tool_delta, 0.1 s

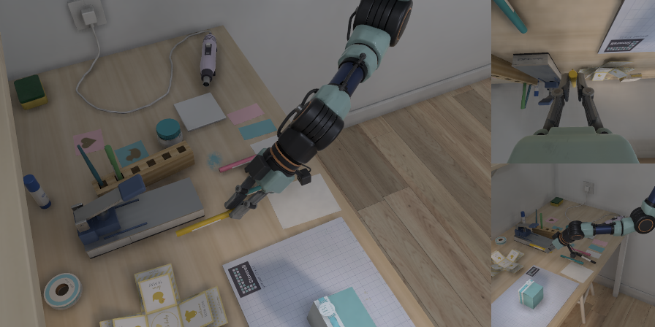R -23 726 458, -63 73 -28, 41 0 -91, 13. Base. Camera 816, 0 79 62, 100 0 0

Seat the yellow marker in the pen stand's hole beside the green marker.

R497498498500500500487 B500500500
